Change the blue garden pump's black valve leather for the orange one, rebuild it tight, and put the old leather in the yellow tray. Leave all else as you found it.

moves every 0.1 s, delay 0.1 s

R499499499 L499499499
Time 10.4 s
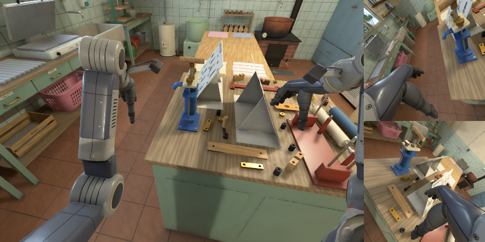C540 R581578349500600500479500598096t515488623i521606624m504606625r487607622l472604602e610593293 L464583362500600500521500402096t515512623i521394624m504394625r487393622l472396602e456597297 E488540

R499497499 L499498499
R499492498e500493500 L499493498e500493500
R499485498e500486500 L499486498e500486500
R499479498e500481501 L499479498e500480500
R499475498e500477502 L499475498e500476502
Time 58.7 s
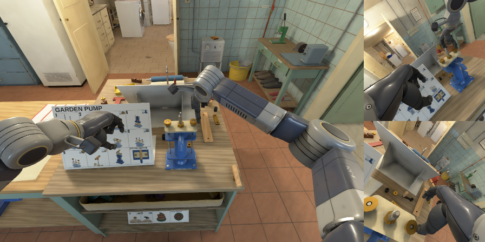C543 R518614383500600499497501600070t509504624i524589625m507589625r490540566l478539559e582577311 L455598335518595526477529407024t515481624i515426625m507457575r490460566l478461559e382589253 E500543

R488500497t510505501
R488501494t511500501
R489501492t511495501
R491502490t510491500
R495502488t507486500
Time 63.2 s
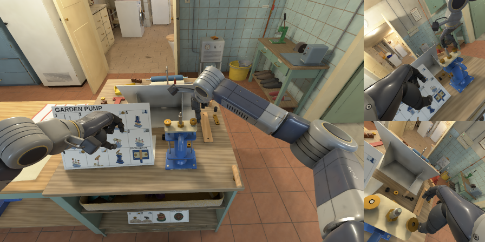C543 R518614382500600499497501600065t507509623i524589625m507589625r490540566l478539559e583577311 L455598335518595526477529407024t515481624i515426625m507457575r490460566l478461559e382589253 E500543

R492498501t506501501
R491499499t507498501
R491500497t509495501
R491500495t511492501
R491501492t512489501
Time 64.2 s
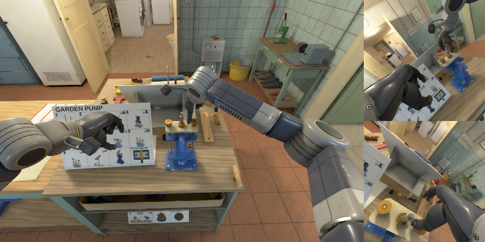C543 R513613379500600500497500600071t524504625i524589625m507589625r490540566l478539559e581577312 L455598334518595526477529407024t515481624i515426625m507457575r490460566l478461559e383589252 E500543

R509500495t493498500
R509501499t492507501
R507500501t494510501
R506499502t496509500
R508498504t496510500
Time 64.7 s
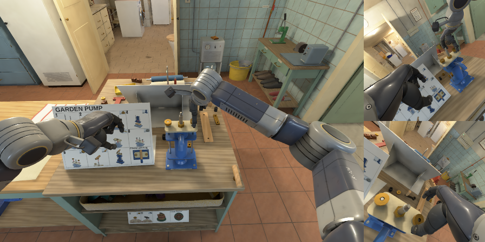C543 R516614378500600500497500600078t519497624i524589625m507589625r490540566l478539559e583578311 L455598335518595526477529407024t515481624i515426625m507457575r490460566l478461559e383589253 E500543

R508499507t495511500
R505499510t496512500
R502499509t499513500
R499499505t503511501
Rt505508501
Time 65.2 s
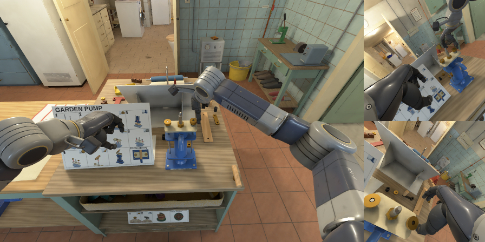C543 R519614381500600500497501600069t510505623i524589625m507589625r490540566l478539559e583578311 L455598335518595526477529407024t515481624i515426625m507457575r490460566l478461559e382589253 E500543

Rt506505501
Rt507503501
Rt507501501
R497499500t508499501
R494499503t509498501e495494503
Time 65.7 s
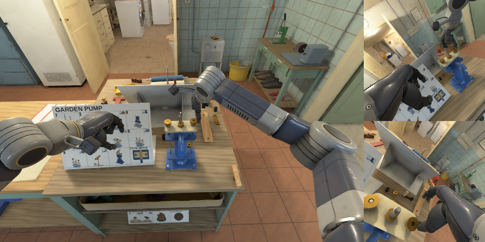C543 R519613381500600500497500600065t511509624i524589625m507589625r490540566l478539559e583578311 L455598335518595526477529407024t515481624i515426625m507457575r490460566l478461559e382589253 E500543

R492498504e492495504
R490498502t510498500e492498503
R488499499t511497500
R487500497t512495500
R487500494t512492500
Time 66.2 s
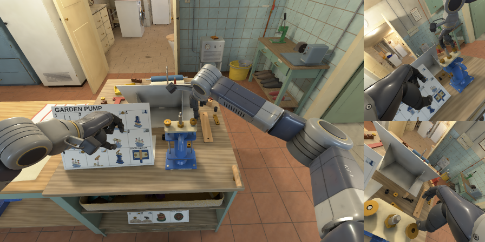C543 R517613383500600500497500600063t511512624i524589625m507589625r490540566l478539559e581577311 L455598335518595526477529407024t515481624i515426625m507457575r490460566l478461559e382589252 E500543

R488500491t512489500
R491501489t509485499
R497501487t503484499
R502500489t498488498
R504499492t494497499
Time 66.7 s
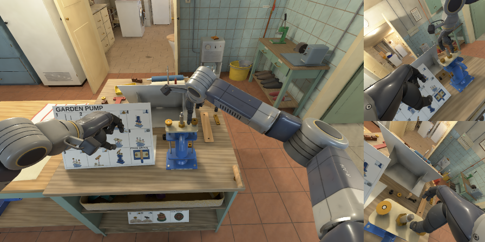C543 R513613380500600500497500600073t525501624i524589625m507589625r490540566l478539559e580577312 L455598335518595526477530407024t515481624i515426625m507457575r490460566l478461559e383589253 E500543

R506499494t492503500
R507499496t493506501
R508499498t493506501
R510499501t491507501
R511500503t490508500
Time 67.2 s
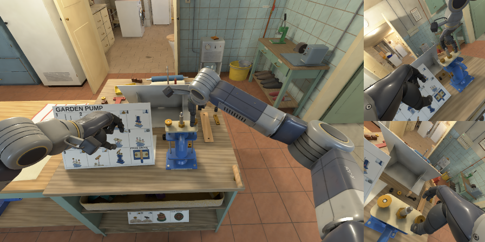C542 R515613378500600500497500600075t521499624i524589625m507589625r490540566l478539559e583578311 L455598335518595526477529407024t515481624i515426625m507457575r490460566l478461559e383589253 E500543

R511500506t490510500
R509499508t490512500
R506499511t493514500
R501499511t499513501
R496499507t503509501
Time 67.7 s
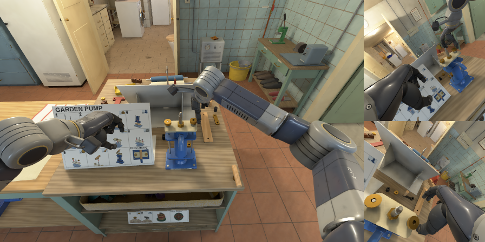C542 R518613381500600500497501600068t507506624i524589625m507589625r490540566l478539559e583578311 L455598335517595526477529407024t515481624i515426625m507457575r490460566l478461559e382589253 E500543

R494498503t505504501
R493498500t506501501e494495503
R492498499t508498501
R491499497t509495501
R490500495t510492500
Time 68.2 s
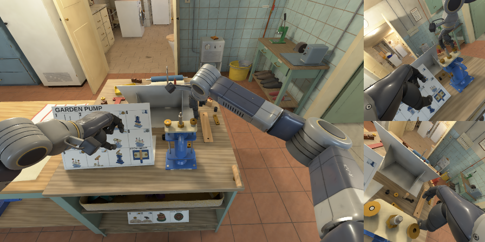C543 R516613383500600500497500600059t508515624i524589625m507589625r490540566l478539559e580576312 L455598335518595526477529407024t515481624i515426625m507457575r490460566l478461559e382589253 E500543

R491500492t511488500
R492500489t511485500
R495501487t509481500
R499501486t504478499
R506501489t498481498
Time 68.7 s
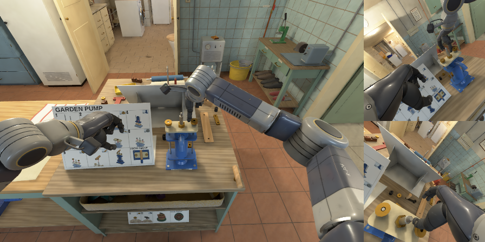C543 R513613380500600500497500600067t523508625i524589625m507589625r490540566l478539559e580576312 L455598334518595526477529407024t515481624i515426625m507457575r490460566l478461559e383589252 E500543

R508501493t496490498 L502499499
R509501496t494502500
R509500498t495508501
R508499500t496509501
R508499502t496509501
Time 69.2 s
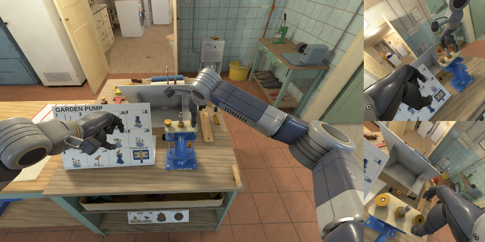C543 R516613378500600500497500600077t519497624i524589625m507589625r490540566l478539559e583578311 L455598335518595526477529407024t515481624i515426625m507457575r490460566l478461559e383589253 E500543

R508499505t495510501
R507499506t495511500
Rt495513500
Rt498514500
R500499502t501513501
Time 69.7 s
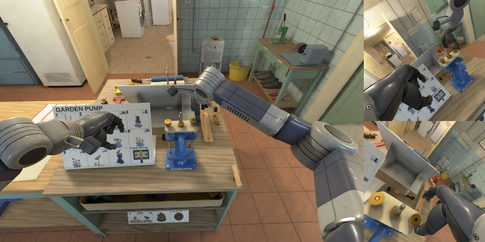C542 R518613379500600499497501600073t511501624i524589625m507589625r490540566l478539559e584578311 L455598335518595526477529407024t515481624i515426625m507457575r490460566l478461559e383589253 E500543

Rt504509501
Rt506505501
Rt507501501
R498499500t508499501
R497499503t509498501
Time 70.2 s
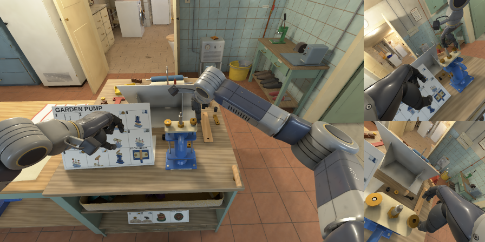C543 R519613380500600500497500600063t510511624i524589625m507589625r490540566l478539559e584578310 L455598335518595526477529407024t515481624i515426625m507457575r490460566l478461559e383589253 E500543

R495499505t509497500
R494499506t510497500
R492499504t510497500
R489499501t510496500
R488499498t511494500
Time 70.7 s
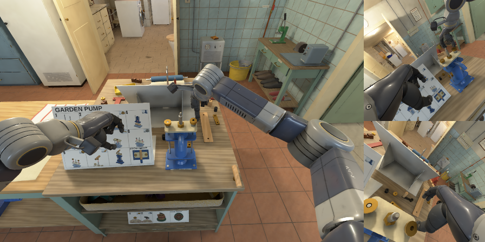C543 R518613383501600500497500600064t512510624i524589625m507589625r490540566l478539559e582577311 L455598335518595526477529407024t515481624i515426625m507457575r490460566l478461559e382589252 E500543

R488499495t511491500e494495503
R489500492t508487500e495498502
R492501490t504486499e497500501
R496501489t500485499e499502500
R500500490t496489499
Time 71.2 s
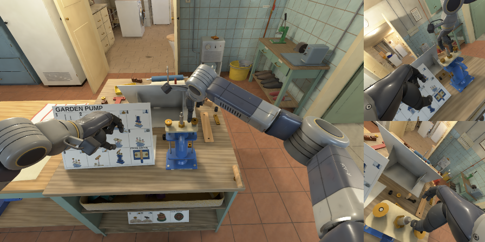C543 R513613381500600499497501600071t525504624i524589625m507589625r490540566l478539559e580576312 L455598335518595526477530407024t515481624i515426625m507457575r490460566l478461559e383589252 E500543

R503500492t494496500
R504499493t493504500
R506499495t494507500
R507499496t494508500
R509499498t494508500
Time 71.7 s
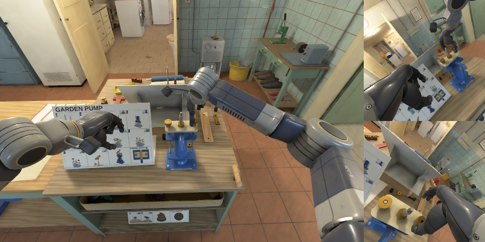C543 R514613378500600500497500600075t519499624i524589625m507589625r490540566l478539559e582577312 L455598335518595526477529407024t515481624i515426625m507457575r490460566l478461559e383589253 E500543

R510498502t494508500
R510498505t495508500
R508499507t497509501
R503500508t501509501
R499500507t503507501
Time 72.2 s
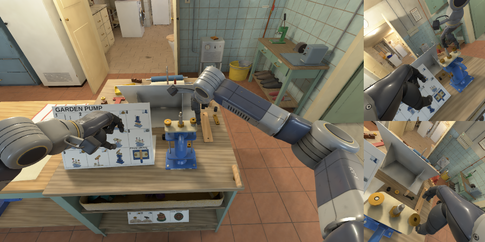C542 R518613379500600500497500600069t509505624i524589625m507589625r490540566l478539559e584578311 L455598335518595526477529407024t515481624i515426625m507457575r490460566l478461559e382589253 E500543

R497499506t505504501
R495498505t507502501
R493499504t508499500
R491499502t508497500
R490499499t509494500
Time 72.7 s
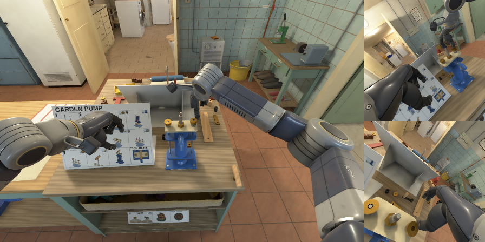C543 R517613383500600500497500600062t510512625i524589625m507589625r490540566l478539559e582577311 L455598335518595526477529407024t515481624i515426625m507457575r490460566l478461559e383589253 E500543

R490499496t508491500
R492499493t506488500
R494500491t503486500
R497501490t500485499
R500501490t496485499e503499499
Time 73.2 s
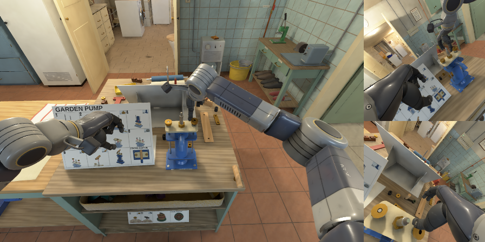C543 R513612381500600500497500600066t523508625i524589625m507589625r490540566l478539559e580577312 L455598335518595526477529407024t515481624i515426625m507457575r490460566l478461559e383589252 E500543

R504501491t494491499
R506499493t493496499
R507499495t493501500
R507499496t494504500
R509499494t495506500
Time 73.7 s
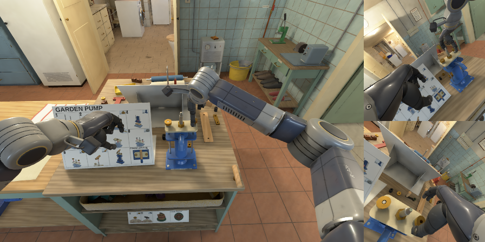C543 R515613378500600500497500600079t517496623i524589625m507589625r490540566l478539559e582577312 L455598335518595526477529407024t515481624i515426625m507457575r490460566l478461559e383589253 E500543

R511500488t496507500
R509500488t498506500
R505500493t501504501
R502499497t503502501
hold
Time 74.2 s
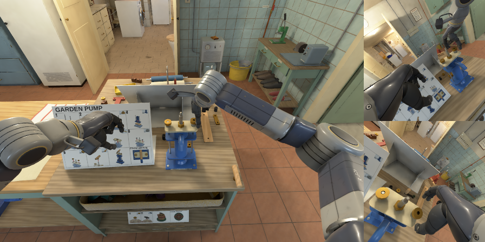C543 R518613375500600500497500600070t513504624i524589625m507589625r490540566l478539559e586578309 L455598335518595526477529407024t515481624i515426625m507457575r490460566l478461559e383589253 E500543

hold
hold
R496499489t500504500i500495500m500496500
R492499481500503500500t500512500i500487500m500488500
R494499486500517500500m500488500e487496506
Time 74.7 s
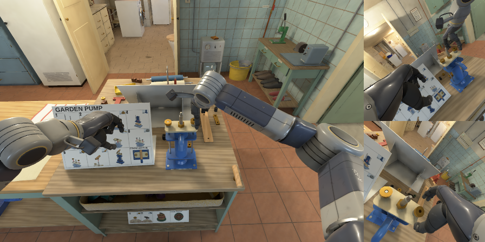C543 R517613372500600500498500600066t515506624i524586625m507587625r490540566l478539559e587579309 L455598335518595526477529407024t515481624i515426625m507457575r490460566l478461559e383589253 E500543

R498499494500532500500t500510500i500495500m500494500e474493511
R500499499500540500500t500503500i500497500m500496500e464494513
R500499500500538500500t500502500m500497500
R500499499500524499500m500498500
Rt500509499i499495500m500495499r500500498l501500499
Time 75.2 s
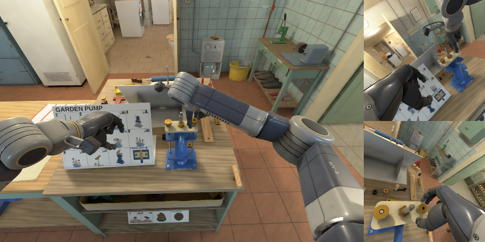C543 R516612369500600500553500585044t515517625i524576625m506576625r490540566l478539559e574577314 L455598335518595526477529407024t515481624i515426625m507457575r490460566l478461559e383589253 E500543

R502499498501501500500t500503500i500499500m500498500r500501500l501500500
Rt500509498i499496499m500495499r500500498l500500498
R501500499500500500500t500503500i500496500m500496500r500500501l500500501
hold
Rt500501501m500496501
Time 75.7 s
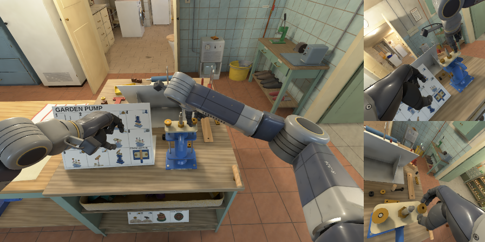C543 R516613369500600500556500583030t515525624i523570625m506570625r490540565l479539559e571577314 L455598335518595526477529407024t515481624i515426625m507457575r490460566l478461559e383589253 E500543

R501499499t500502501i500496501m500496501
Rt500503500i500496500m500496500
Rt500504500i500495500m500495500
Rt500505500i500498500m500495500
R501499499500497500500t500501500m500499500
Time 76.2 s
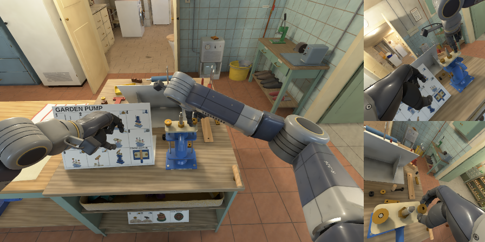C543 R516612369500600500556500583024t515527625i524566626m506565626r490540566l479539560e571577314 L455598335518595526477529407024t515481624i515426625m507457575r490460566l478461559e383589253 E500543

R501500498500480500500t500508497i499495498m500497498r500500499l500500499e519499496
R501500498500462500500t501516495i499491497m499493496r500500497l500500497
R502500498500454501500t502518494i499490497m499491496l501500497
R502500498500453501500t502518495i499489497r500500497e537508484
R501499498500453500500t502519494m500491497r500500497l501501497
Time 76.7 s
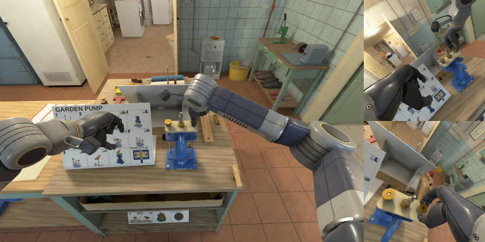C543 R516613369500600500503500600021t515530624i524566625m506564625r490540563l479539557e583578311 L455598335518595526477529407024t515481624i515426625m507457575r490460566l478461559e383589253 E500543

R501499498500453500500
R501500498500453501500i498488496m500490496r500500497
R501499498500456501500r500500497l500500498
R501497498500472501500e501501499
R501496498
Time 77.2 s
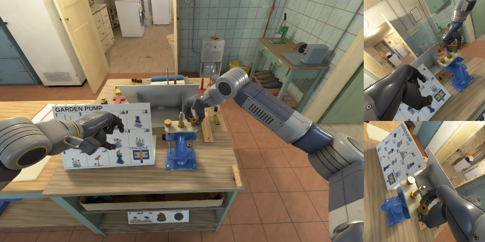C543 R516612369500600500429500570020t515530624i524566625m506565625r490540559l479540554e594582304 L455598335518595526477529407024t515481624i515426625m507457575r490460566l478461559e383589252 E500543

R501496498r500501498l500501498
hold
hold
Rr499501499l500501499
R501498498
R500492498
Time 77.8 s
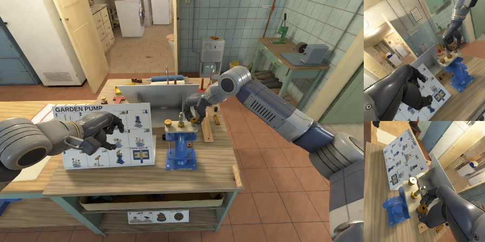C543 R516612370500600500426500568020t515530624i524565625m506565625r490541557l479541551e594581305 L455598335518595526477529407024t515481624i515426625m507457575r490460566l478461559e383589252 E500543

R501485497r500502499
R504484491500505500500
R509488484500511500500
R514494478500515500500
R517497475500517500500e520498487
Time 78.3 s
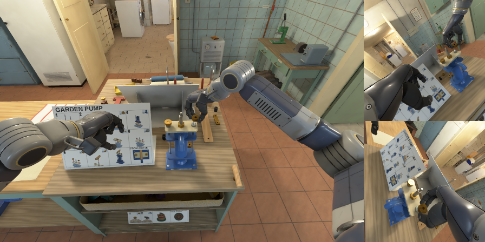C543 R518606366500600500432500573020t515530624i524565625m506564625r490543556l478542551e597579304 L455598335518595526477529407024t515481624i515426625m507457575r490460566l478461559e383589252 E500543

R517500473500518500500
R517502472499518500500
R515507471499517500500
R512515472500515500500
R506530474500510500500e509516486
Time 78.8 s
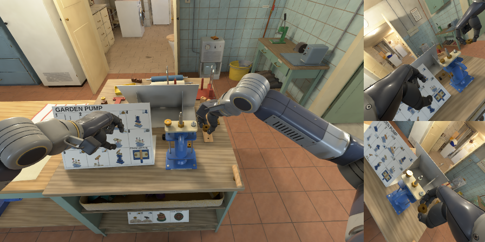C543 R527607352500600500459500591020t515530624i524565625m506564625r490543556l478542551e606580297 L455598335518595526477529407024t515481624i515426625m507457575r490460566l478461559e383589253 E500543

R501544476e506523484
R498549477e504527483
R498548478e502528482
R498549482e500528481
R496551488e497526483
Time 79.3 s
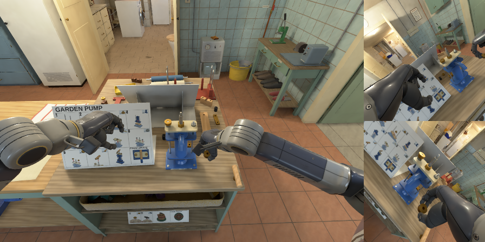C543 R527629340500600500467500595020t515530624i524565625m506564625r490543556l478542551e609593287 L455598335518595526477529407024t515481624i515426625m507457575r490460566l478461559e383589253 E500543

R491550495500500499500e490524491
R486547501e485522498
R482547505500500500500e481521501
R482546507e480520502
R485540505e482517502
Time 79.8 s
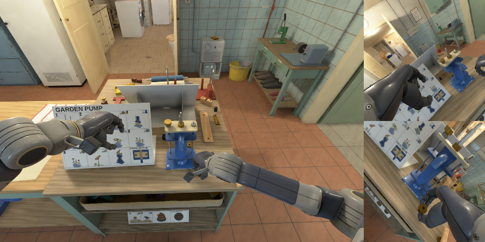C542 R522657338500600500467500595020t515530624i524565625m506564625r490543556l478542551e604606283 L455598335518595526477529407024t515481624i515426625m507457575r490460566l478461559e383589253 E500543

R489532504e485513500
R493523502e489510499
R496518500e493507498
R499515499e496506498
R500512499
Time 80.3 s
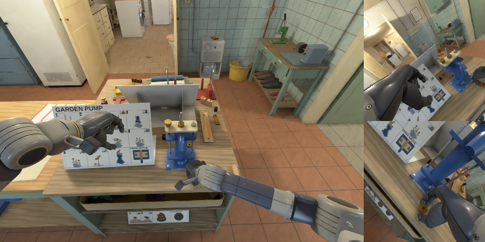C543 R516673340500600500467501595020t515530624i524565625m506564625r490543556l478542551e596613283 L455598335518595526477529407024t515481624i515426625m507457575r490460566l478461559e383589253 E500543

R501507499
hold
hold
R500499499
Rt502514496i498491498m500493498
Rt501505499i499497499m500498499
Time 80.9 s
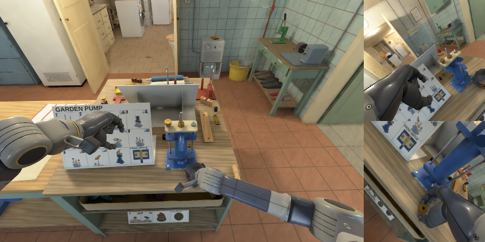C542 R516677340500600500468500595020t515530624i524565625m506564625r490543556l478542551e596614282 L455598335518595526477529407024t515481624i515426625m507457575r490460566l478461559e383589253 E500543

Rt500499500i500501500m500501500
Rt500498500i500502500m500502500
Rt500497500i500503500m500503500
Rt500496500i500504500m500504500
Rt500492500i500508500m500508500r500498504l500498504
